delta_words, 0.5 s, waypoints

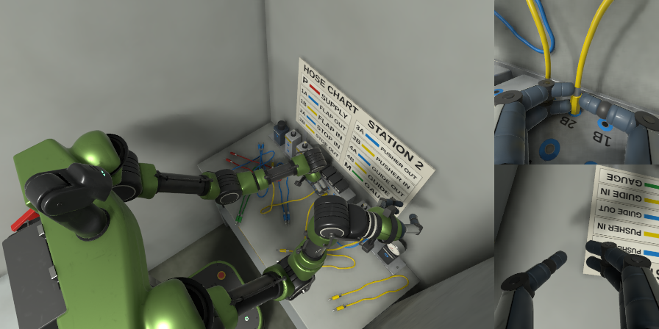R 317 763 306, 69 57 45, -65 21 73, 24, tips 0 -21 145, 12 20 147, -12 20 147. L 184 1238 613, 30 90 -30, -49 42 76, 5, tips 0 11 127, 12 -10 130, -12 -12 130. Base. Camera 1277, -8 85 52, 100 10 0

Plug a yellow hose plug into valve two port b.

R away 1 tipnear 1 tipleft 1 open 1t500501500i500500500m500500500 L left 1 tipaway 0 close 5t500499499i500501498m500502498 B500501500
